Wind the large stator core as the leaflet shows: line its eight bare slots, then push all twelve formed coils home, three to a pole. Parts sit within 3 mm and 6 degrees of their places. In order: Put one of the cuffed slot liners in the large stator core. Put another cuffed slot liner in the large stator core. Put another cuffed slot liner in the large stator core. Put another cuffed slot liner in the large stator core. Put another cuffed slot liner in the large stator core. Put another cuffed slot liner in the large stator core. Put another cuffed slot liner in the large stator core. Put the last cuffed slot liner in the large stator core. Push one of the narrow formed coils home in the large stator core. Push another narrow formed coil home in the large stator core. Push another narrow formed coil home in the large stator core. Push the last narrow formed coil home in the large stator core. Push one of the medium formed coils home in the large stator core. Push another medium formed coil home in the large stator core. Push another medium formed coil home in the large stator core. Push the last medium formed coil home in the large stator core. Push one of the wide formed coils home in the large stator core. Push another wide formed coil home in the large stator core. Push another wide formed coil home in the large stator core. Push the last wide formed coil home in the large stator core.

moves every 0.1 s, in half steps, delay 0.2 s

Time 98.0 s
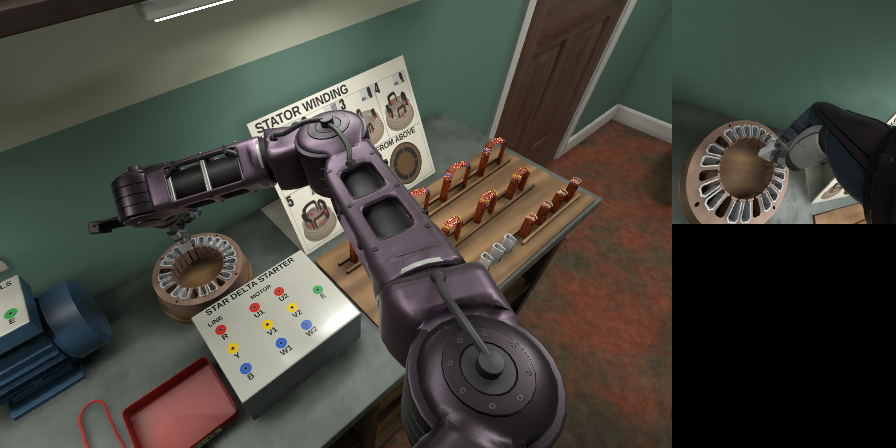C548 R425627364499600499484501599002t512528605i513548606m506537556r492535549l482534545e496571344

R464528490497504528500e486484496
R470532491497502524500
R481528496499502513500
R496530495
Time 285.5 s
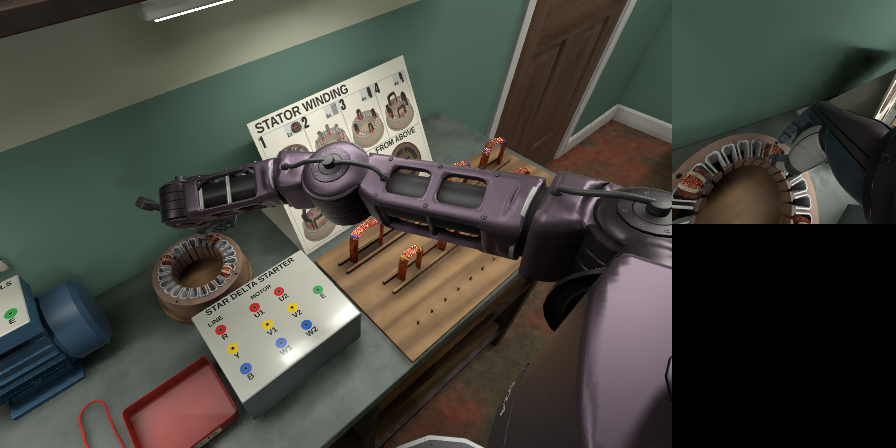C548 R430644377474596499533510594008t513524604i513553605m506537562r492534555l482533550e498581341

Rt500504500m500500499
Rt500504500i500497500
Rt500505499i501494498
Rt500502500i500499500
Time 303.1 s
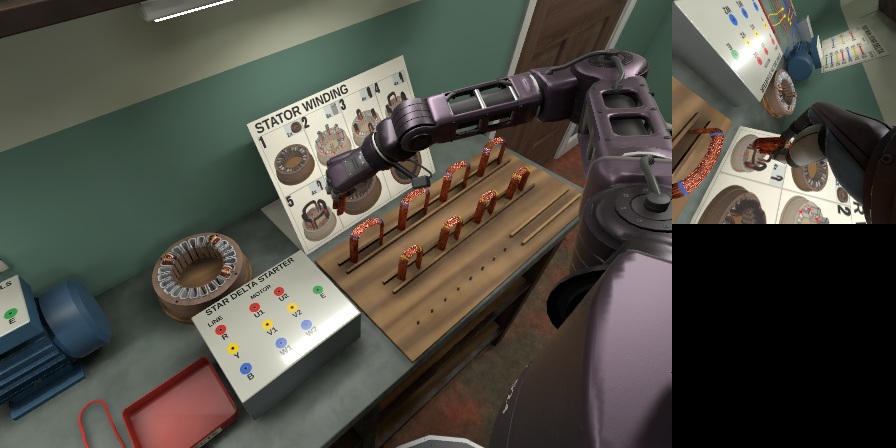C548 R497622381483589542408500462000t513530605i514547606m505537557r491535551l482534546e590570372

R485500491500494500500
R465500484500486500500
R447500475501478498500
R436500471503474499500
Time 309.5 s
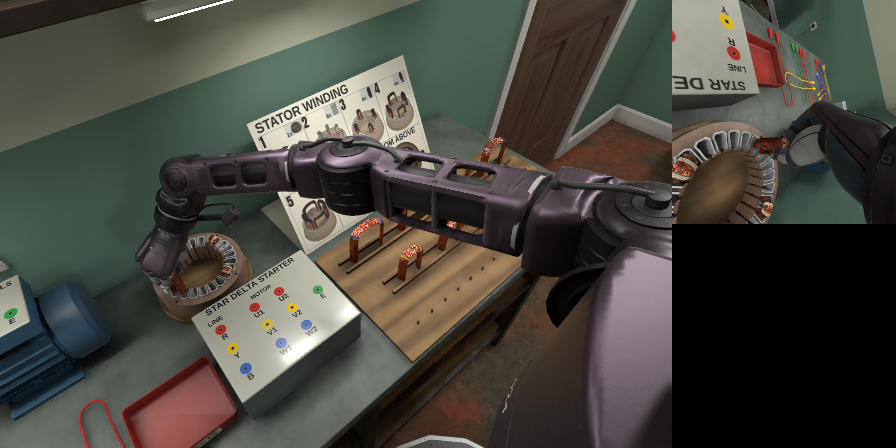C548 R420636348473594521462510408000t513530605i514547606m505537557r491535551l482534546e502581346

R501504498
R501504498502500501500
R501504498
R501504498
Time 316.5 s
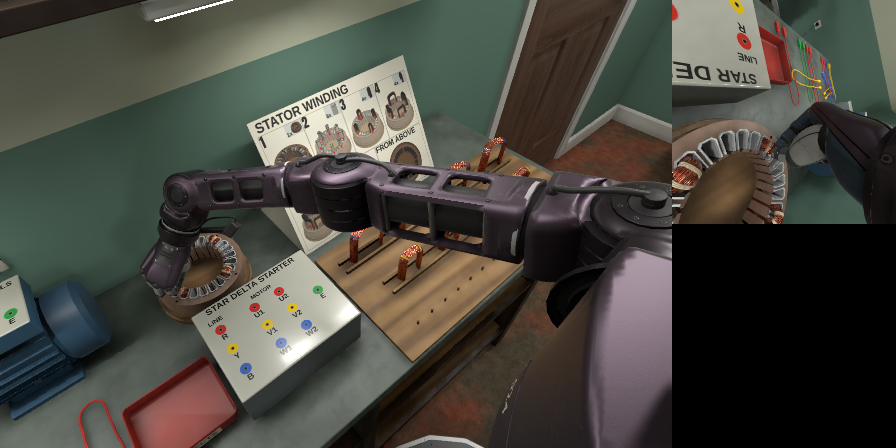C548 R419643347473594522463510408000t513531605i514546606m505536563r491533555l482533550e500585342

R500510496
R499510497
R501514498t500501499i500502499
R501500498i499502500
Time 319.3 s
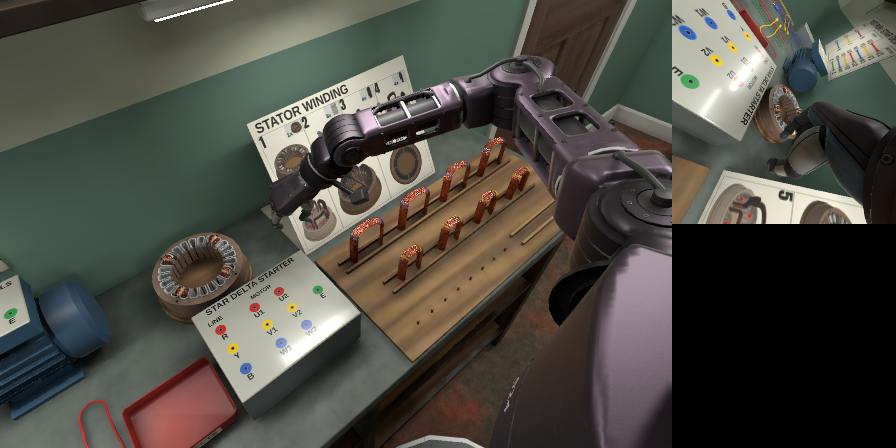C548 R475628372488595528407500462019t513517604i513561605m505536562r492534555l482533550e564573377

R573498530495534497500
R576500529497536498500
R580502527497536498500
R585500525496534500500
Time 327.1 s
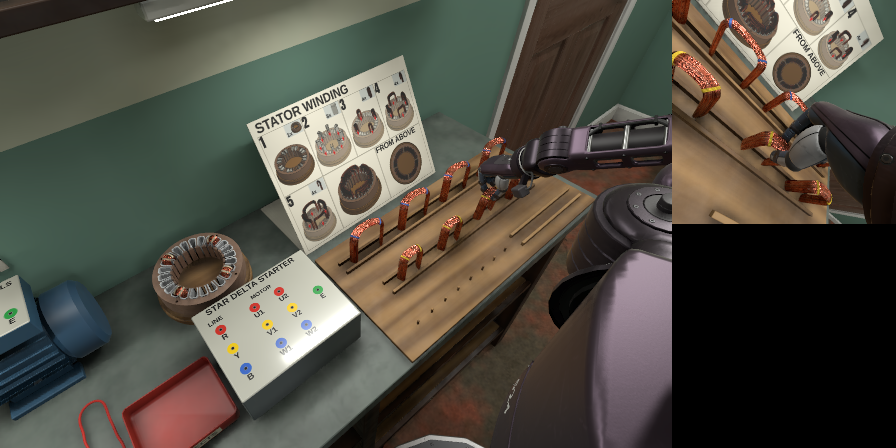C548 R579644401512599508440500580001t513528605i514546606m505537558r492534552l482534546e629567339

R444450492500492500500
R435454491500492500500
R435454491500492500500
R437452492499492502500t502505499r500501499
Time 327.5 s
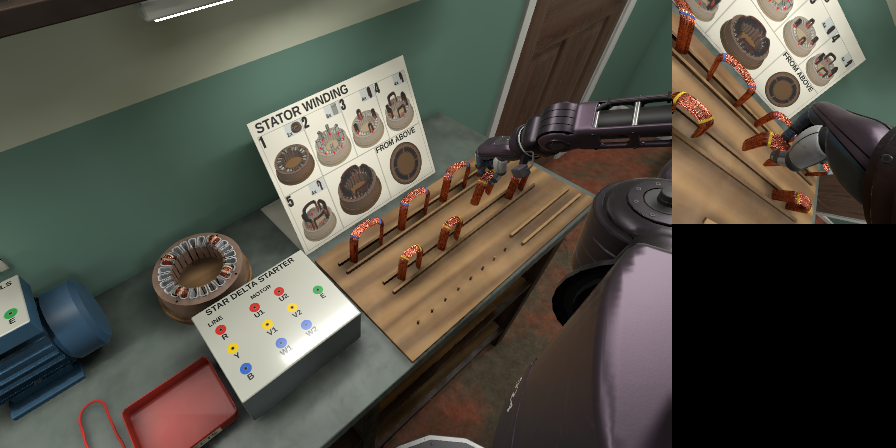C548 R573632401511599509438500578001t513528605i514546606m505537558r492534552l482534546e629562339

R436456490499490502500
R431470487500490500500
R427486482500490500500e472514539
R425496481500492500500
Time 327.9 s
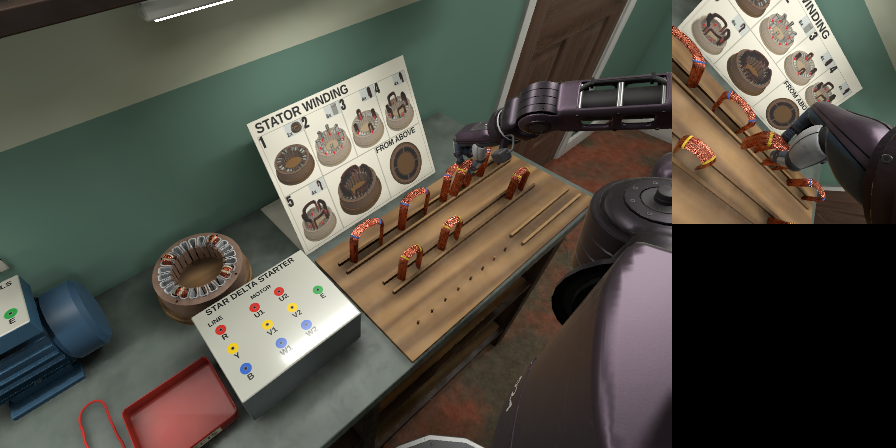C548 R561623399510599509434500575001t513528605i514546606m505537558r492534551l482534546e626560345

R425496481500492500500
R425498481500490500500
R425500481500490500500
R425500481500490500500e451516543
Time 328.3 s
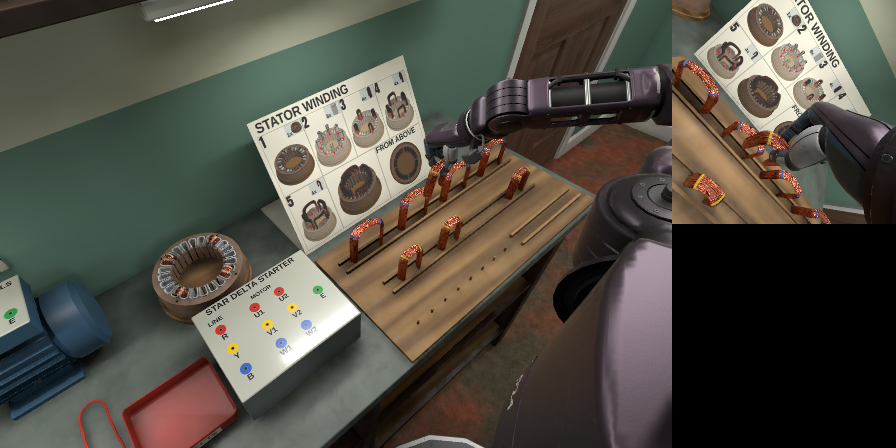C548 R544621396510599510429500570001t514528605i514546606m505537558r492535551l482534546e618563354

R426500483500490500500
R423498484500490500500
R421496483500492500500
R426498483502492501500
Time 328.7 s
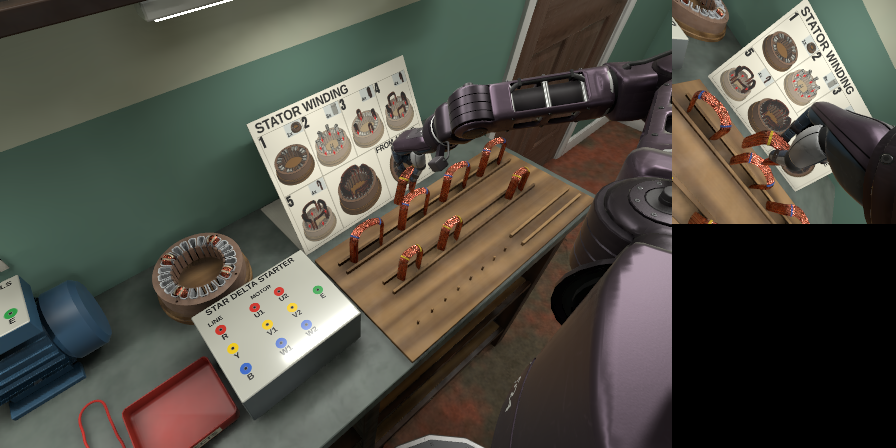C548 R529621392509599510424500564001t514528605i514546606m505537558r492535551l482534546e608565363

R435498484502492501500
R450498486500494500500
R466498491500496500500t499506498i500496499
R483498494
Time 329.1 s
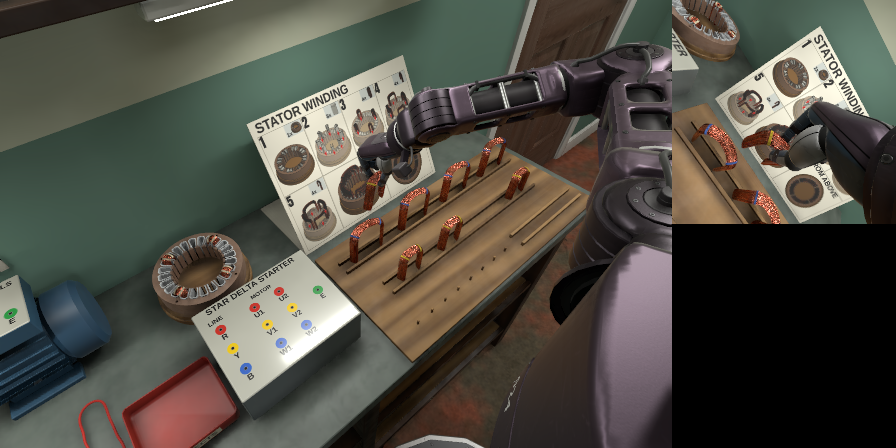C548 R513621389508599511420500560001t514528605i514546606m505537558r492535551l482534546e595567371

hold
hold
R499498497
B500501500
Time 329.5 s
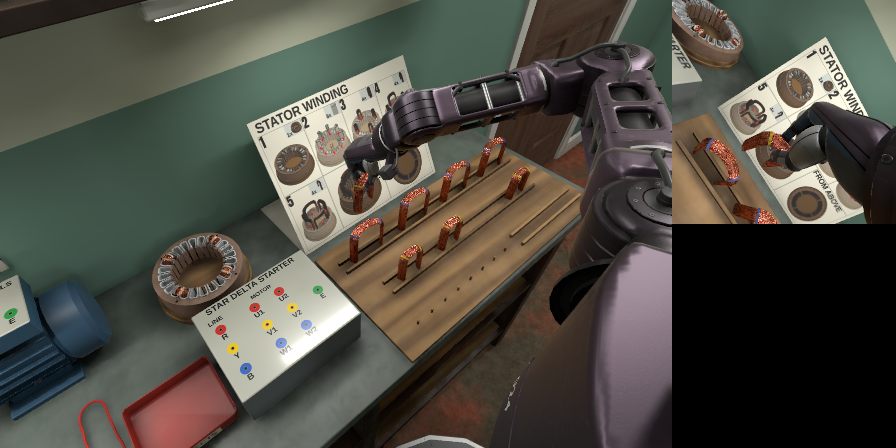C548 R509621388508599511419500558001t513528604i513547606m505537558r492535551l482534546e591567372

B504509500
B511522501
B517535502
B520541502
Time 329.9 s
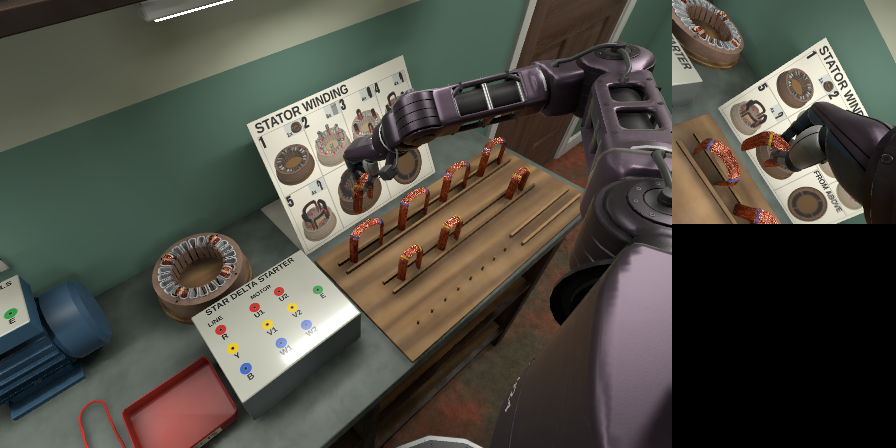C548 R508621388508599511419500558001t513528604i513547606m505537558r492535551l482534546e589567372

B518538502
B513527501
B506513500
hold
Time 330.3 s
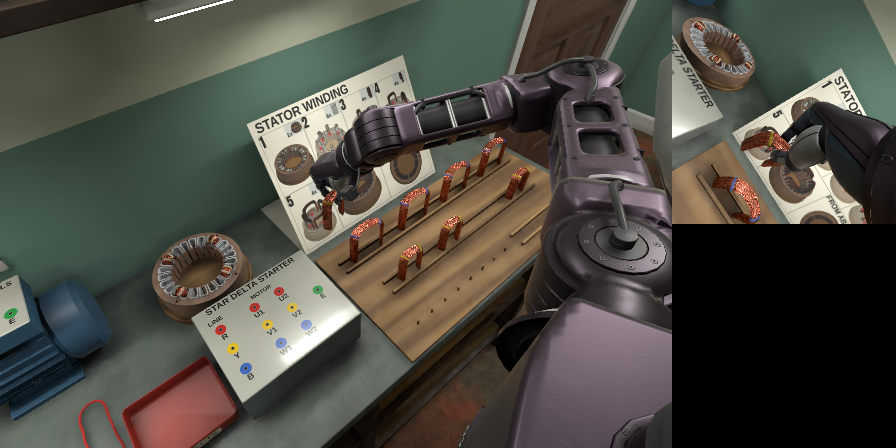C548 R492620376508599512418500558001t513529604i513547606m505537558r492535551l482534546e575567362

Rt502505499
hold
hold
hold
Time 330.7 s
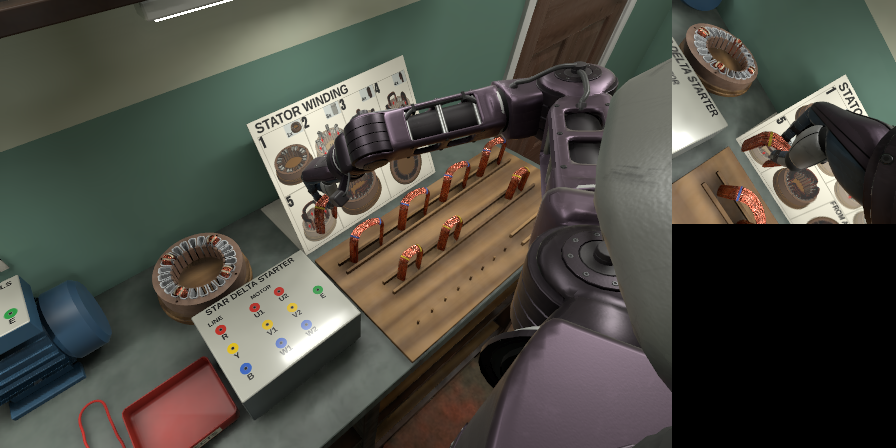C548 R491621376508599511418500558001t513528604i513547606m505537558r492535551l482534546e572567360

hold
hold
R483498497500498500500
R462498493500494500500
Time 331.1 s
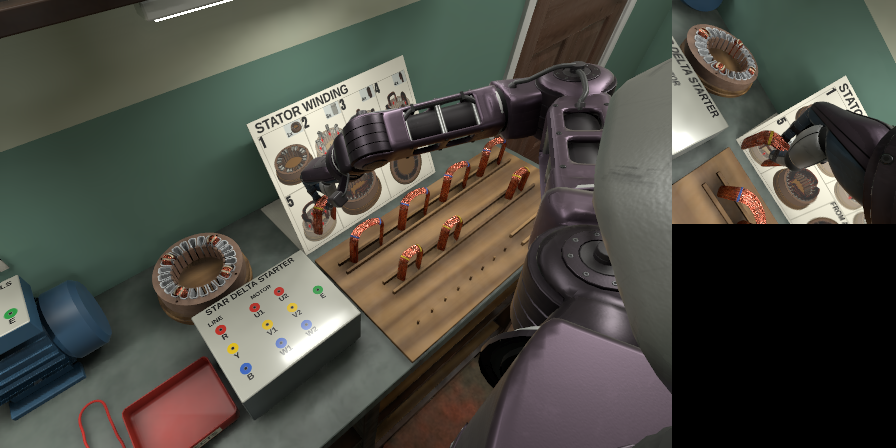C548 R490620375508599511418500558001t514528605i513547606m505537558r492535551l482534546e572567360

R442498491500492500500
R431500491500490500500
R425500490500490500500t499505498i501495498
R423498489500490500500
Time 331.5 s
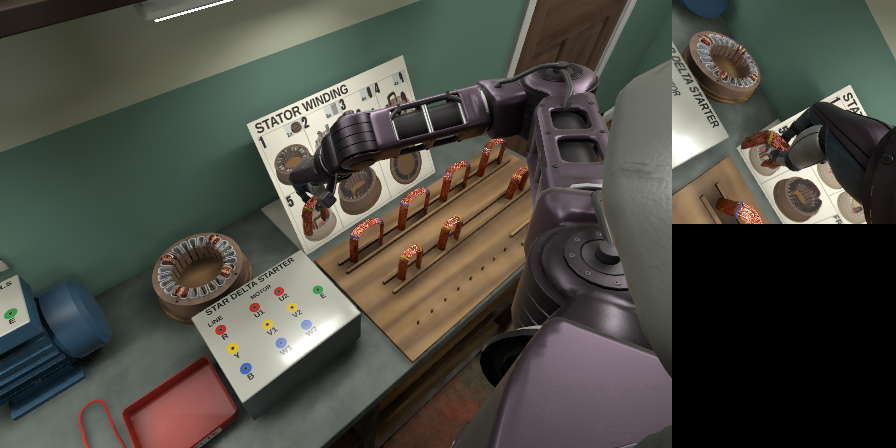C548 R485620375508599511417500556001t514528605i513547606m505537558r492535551l482534546e566568362

R426498488502490501500
R427498489502490501500
R427498489502490501500
R425496490500490500500
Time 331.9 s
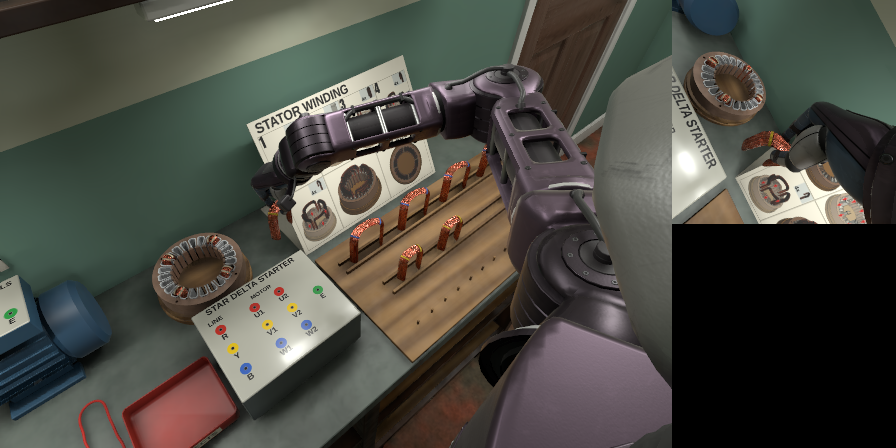C548 R469620373507599511413501549000t513528604i514546605m505537558r492535551l482534546e551569365

R424496491500490500500
R427498493502490501500
R428500492502490501500
R430502493500490500500
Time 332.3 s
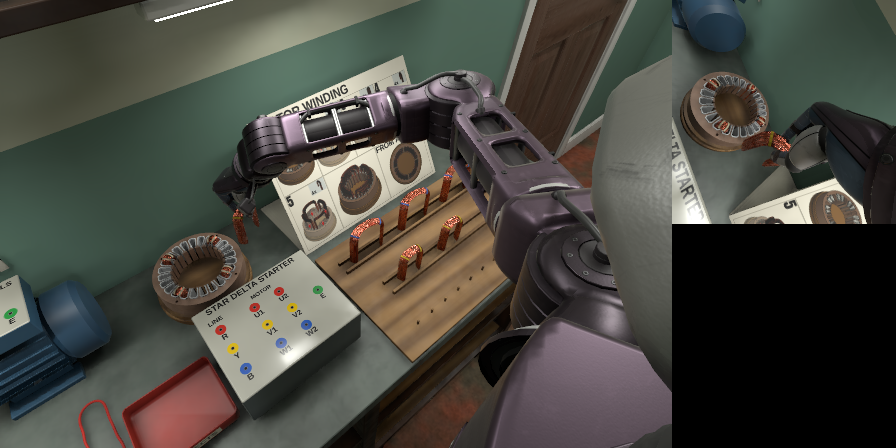C548 R451620371507599512409501542000t513529604i514546605m505537558r492535551l482534546e536571364

R427506493500492500500
R427510493499494497500
R429512494499496497500
R428512492499496497500t501505499
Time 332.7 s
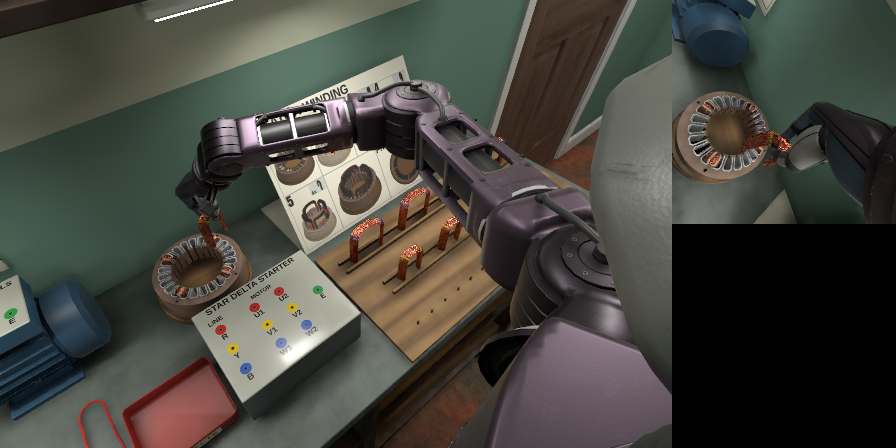C548 R435621370506599512407502535000t513529604i514545605m505537558r492535551l482534546e521572361

R426512491499496497500
R426514491499494497500e418498450
R441522493
R458528496500498500500
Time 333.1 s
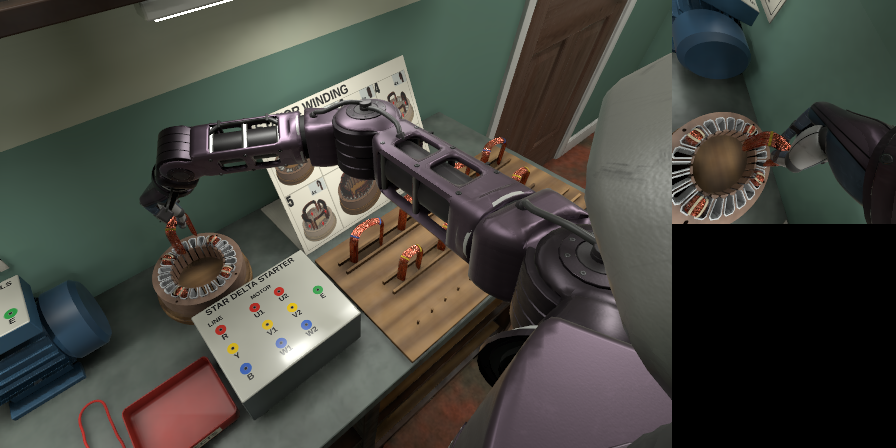C548 R422624369509599511406505533000t513529604i514545605m505537558r492535551l482534546e504574354

R480530498
R492526498
R498516499
hold
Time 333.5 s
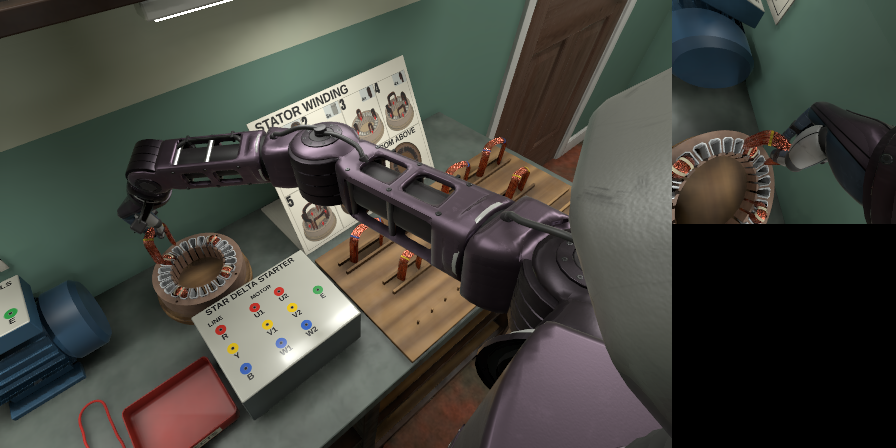C548 R410629368510599510405507530000t513529604i514545605m505537558r492535551l482534546e493576345

hold
hold
hold
hold
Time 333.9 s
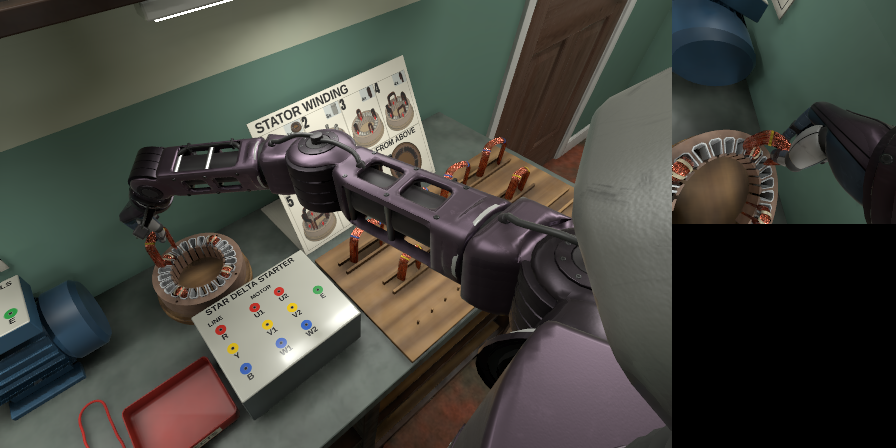C548 R410633369510599510405506530000t513529604i514545605m505537558r492535551l482534546e492578344

R505496496
hold
R505496496
R502498497
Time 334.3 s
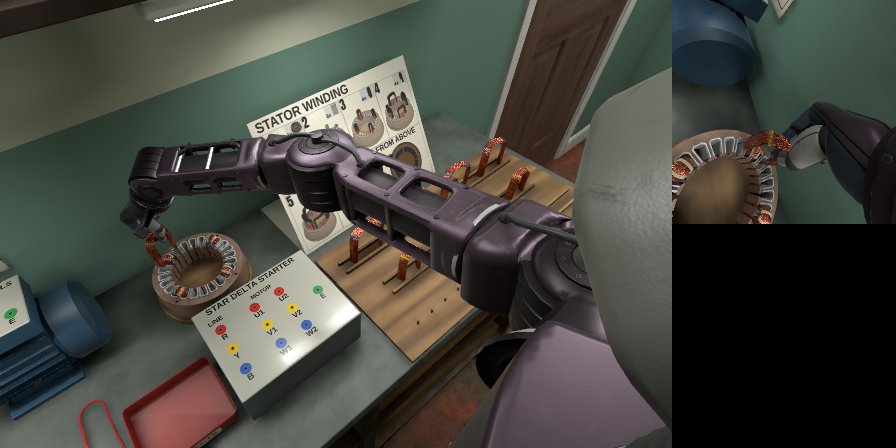C548 R410633369510599510405506530000t513529604i514545605m505537558r492535551l482534546e493577344

hold
hold
hold
hold
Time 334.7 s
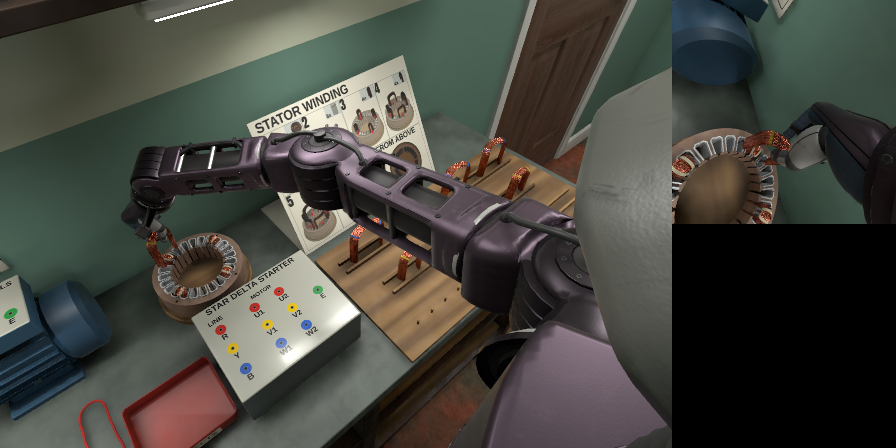C548 R410632369510599510405506530000t513529604i514545605m505537558r492535551l482534546e493577345

hold
hold
hold
hold
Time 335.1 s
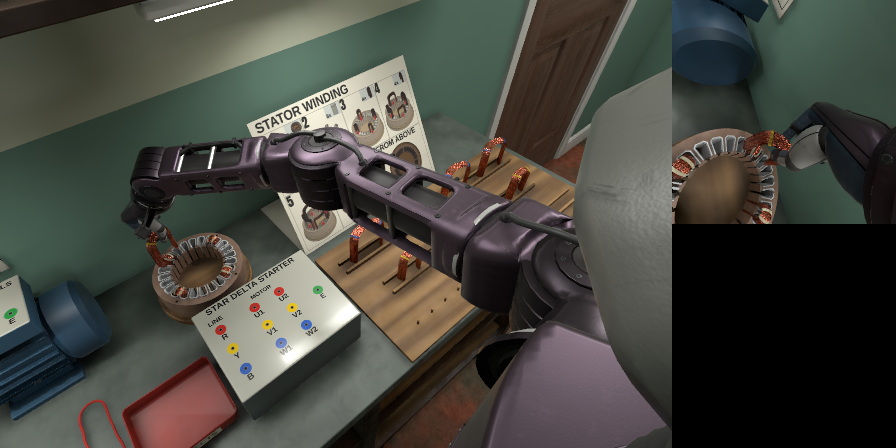C548 R410632369510599510405506530000t513529604i514545605m505537558r492535551l482534546e493577345

hold
R501500498499500497500
R501502498496498495500
R499504497495498497500
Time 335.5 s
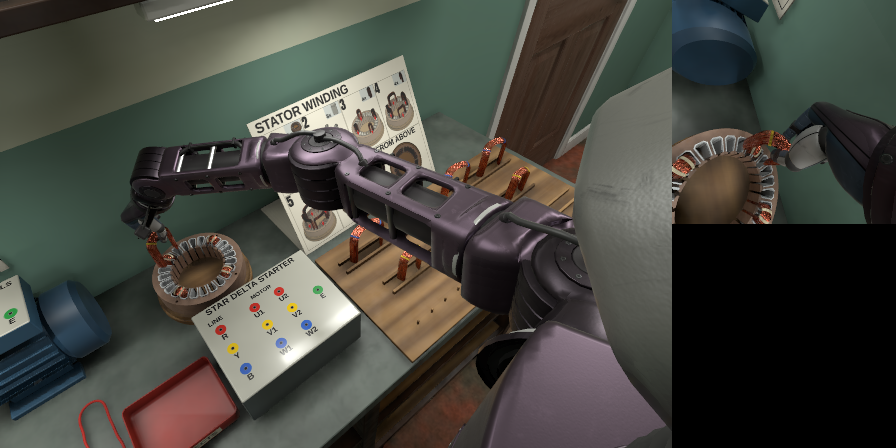C548 R410632369510599510405506530000t513529604i514545605m505537558r492535551l482534546e493577345

R499504497497500498500
R499502497
R501500498
R501500498500500500500
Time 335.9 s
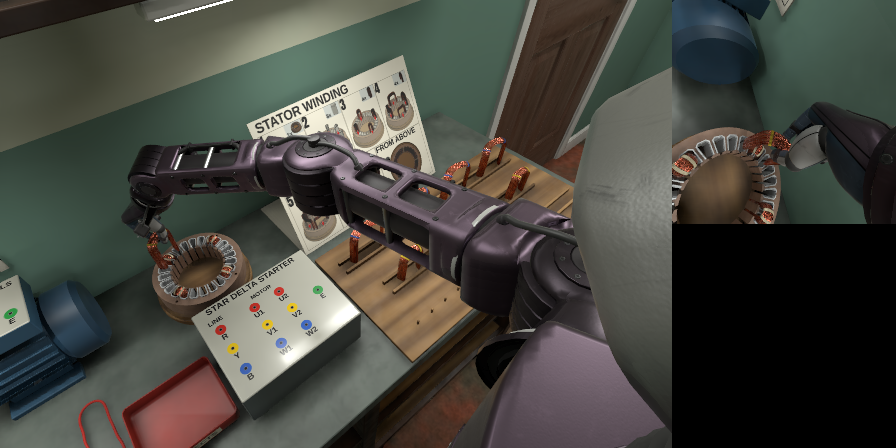C548 R410634369512599507405509529000t513529604i514545605m505537558r492535551l482534546e491578343

R501498498
hold
hold
hold
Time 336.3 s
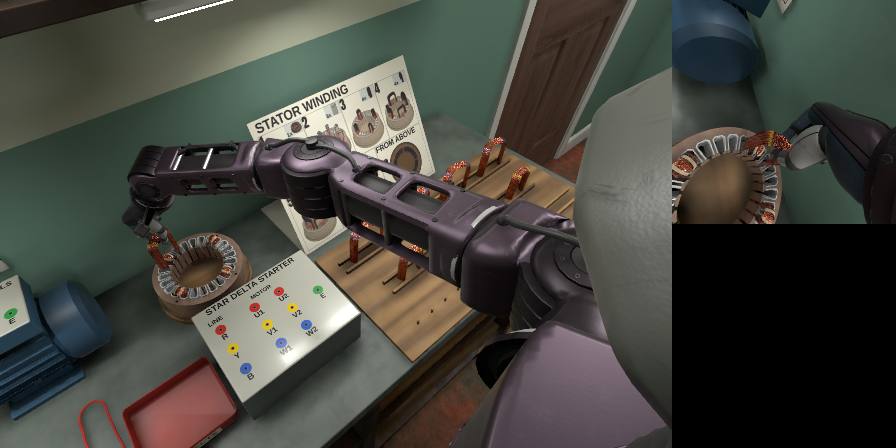C548 R410634369512599507405510529000t513529604i514545605m505537558r492535551l482534546e491578342

hold
hold
hold
hold
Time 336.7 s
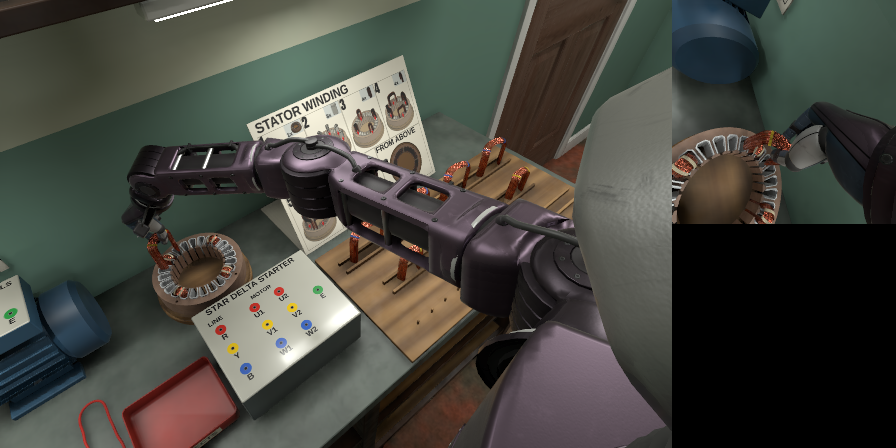C548 R410634369512599507405510529000t513529604i514545605m505537558r492535551l482534546e491578342

hold
hold
hold
R502498497
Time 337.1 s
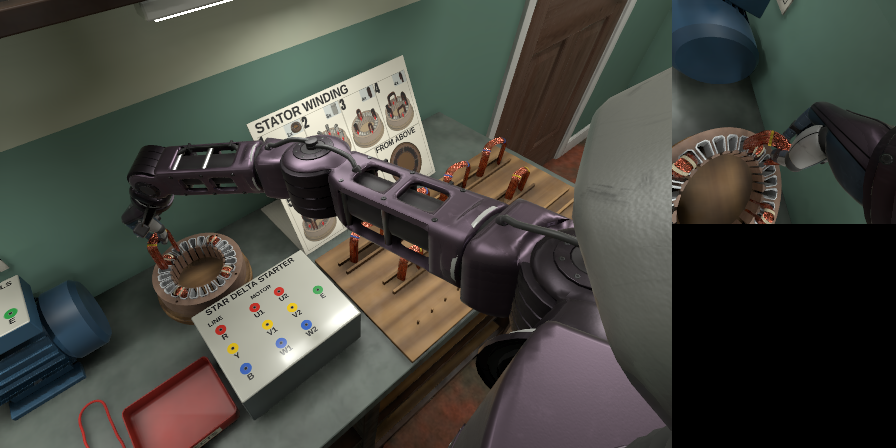C548 R410634369512599507405510529000t513529604i514545605m505537558r492535551l482534546e491578342

R500500496498500499500
R502500497
R502502497
hold
R501502498499500502500
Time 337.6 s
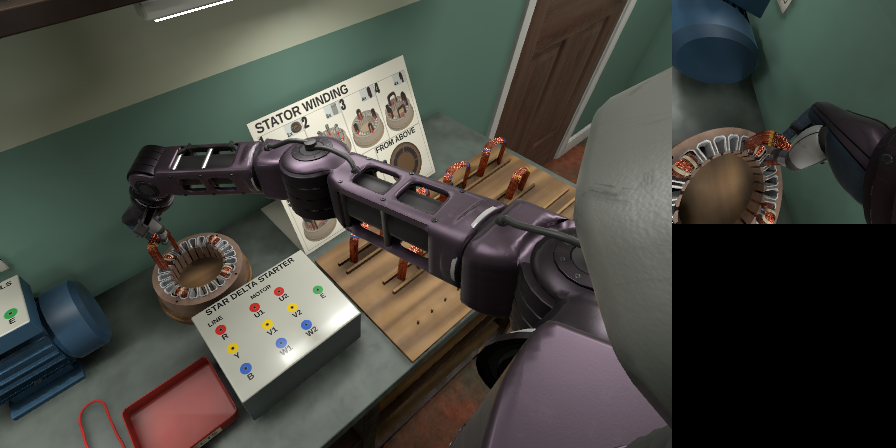C548 R410634369513599506405510529000t513529604i514545605m505537558r492535551l482534546e490579342

R501502498
R501502498
R500502496
R500504496
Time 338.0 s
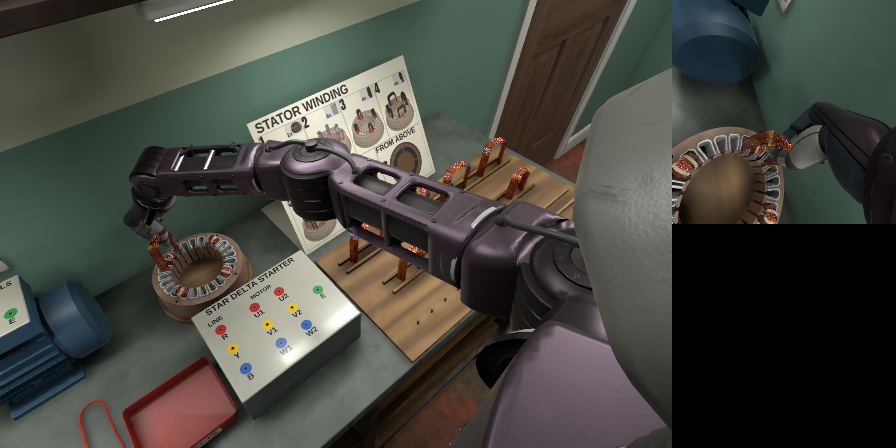C548 R410635369512599506405510529000t513529604i514545605m505537558r492535551l482534546e490579342

R502504497
R502504497
R501502498
hold
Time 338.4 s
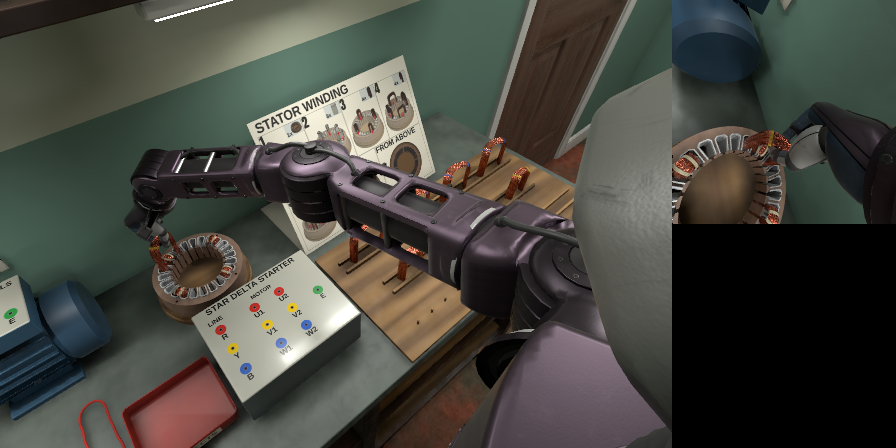C548 R410636369512599506405510529000t513529604i514545605m505537558r492535551l482534546e490580342

hold
R502498497
hold
hold
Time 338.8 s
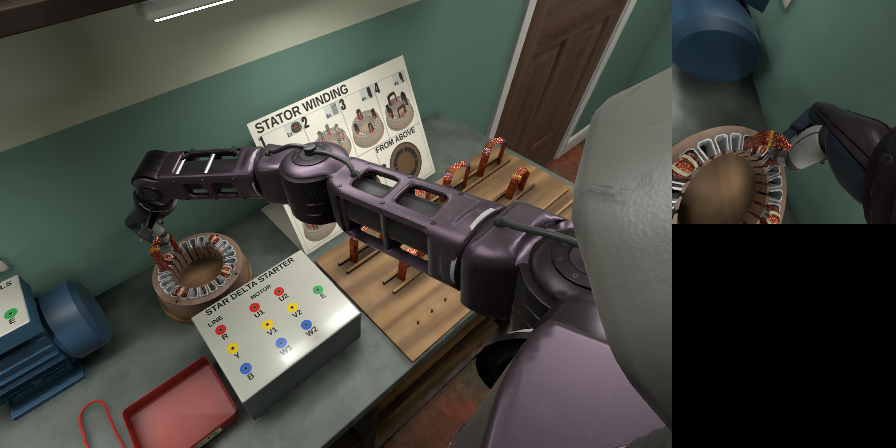C548 R410637369512599506405510529000t513529604i514545605m505537558r492535551l482534546e490580341

hold
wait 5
R499498497
R499498497502502501500
hold
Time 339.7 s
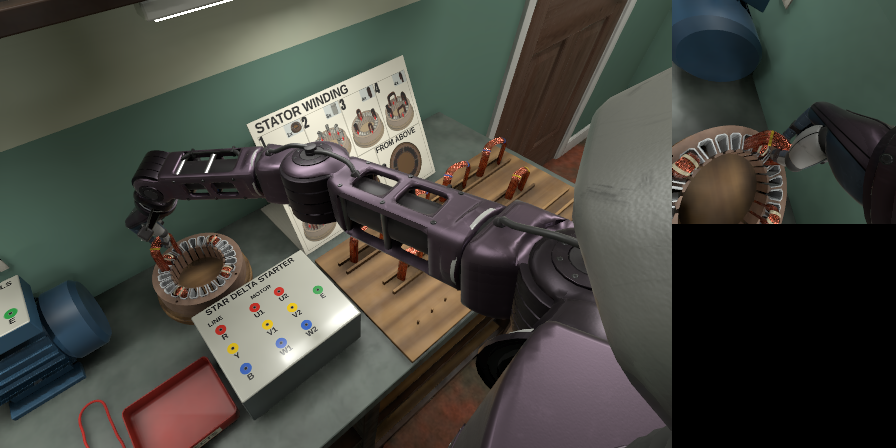C548 R410637369512599506405510529000t513529604i514545605m505537558r492535551l482534546e490580342

R502500497
R502504497
R502508497
R501510498
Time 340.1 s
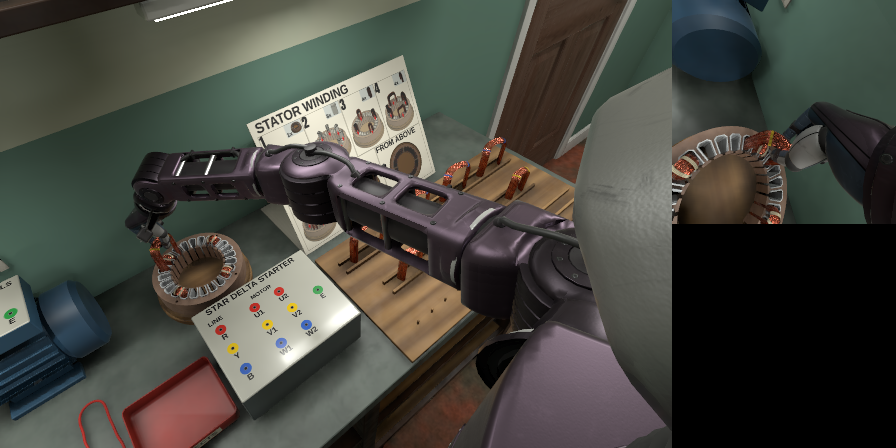C548 R410637369512599506405509530000t513529604i514545605m505537558r492535551l482534546e490580342

R501510498
R500508496
R500508496
R501510498
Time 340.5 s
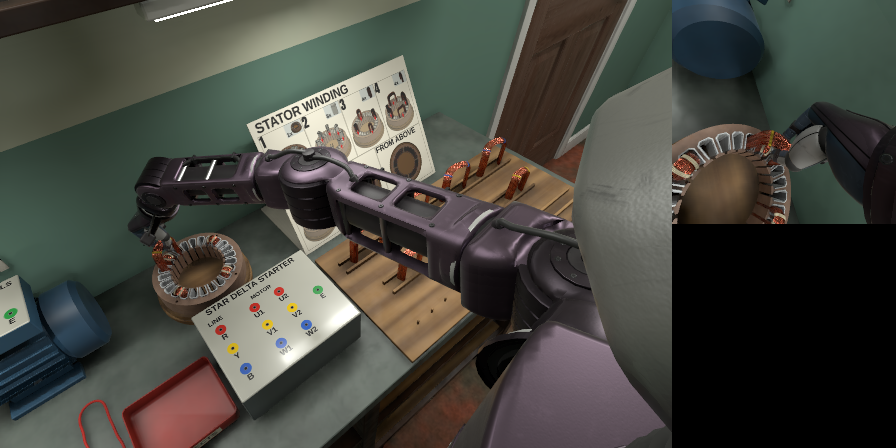C548 R410640369512599506405510530000t513529604i514545605m505537558r492535551l482534546e490582341

R501510498
R500506496
R500502496
hold
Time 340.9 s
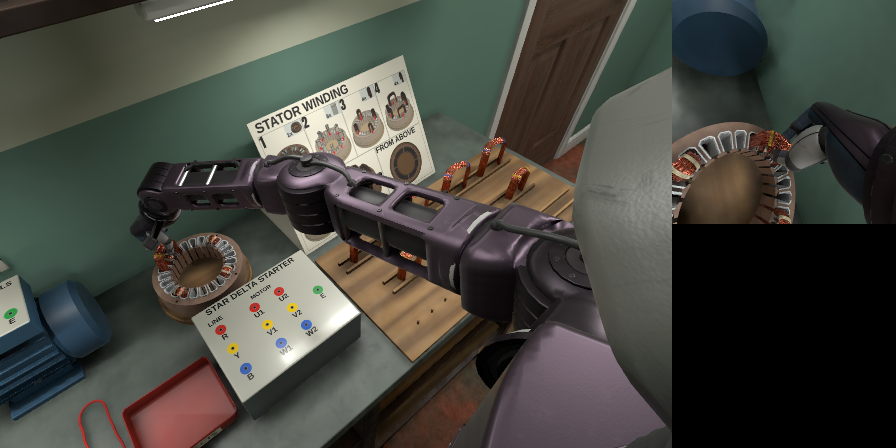C548 R410642369512599506405510530000t513529604i514545605m505537558r492535551l482534546e489583340

hold
hold
hold
hold
hold
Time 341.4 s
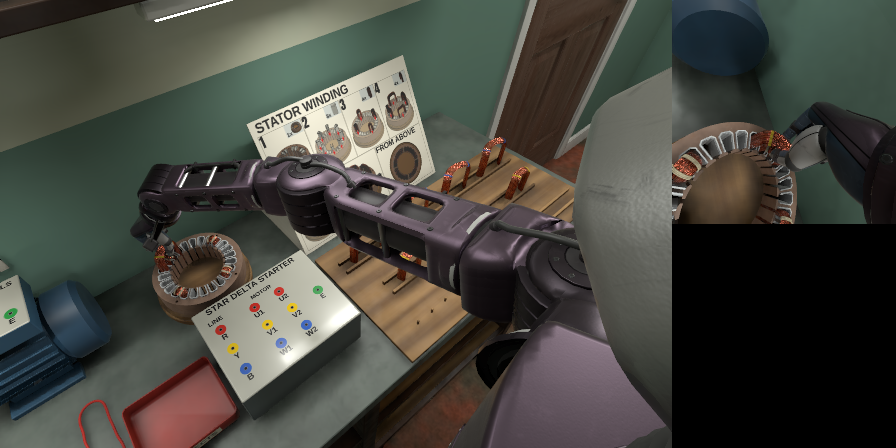C548 R410643369512599506405510530000t513529604i514545605m505537558r492535551l482534546e489583339

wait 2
Rt501502500i500499500
Rt501500500i500499500
Rt500498500i500502500
Rt500496500i500504500
Rt499490500i499513500m500500501r500500501l500500501
